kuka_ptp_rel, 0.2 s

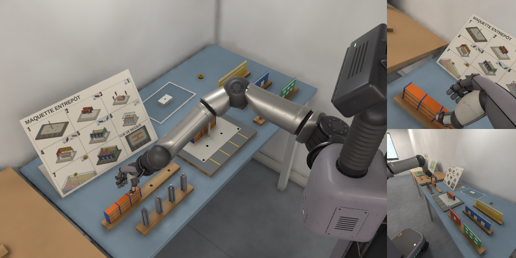R joints 104 27 53 81 -118 -46 113, 651 -87 841, 17 29 -94, 85 -52 -1, 36, tips 12 15 105, 18 63 105, 3 63 105, -11 64 102. Torso joints 713. Base. Camera 310 604 1809, 12 -71 -69, -99 -16 -1

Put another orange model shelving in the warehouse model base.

PTP_REL {A1 -0.14, A2 -0.19, A3 -0.10, A4 -0.14, A5 -0.13, A6 0.08, A7 0.22}
GRIP(36.2)
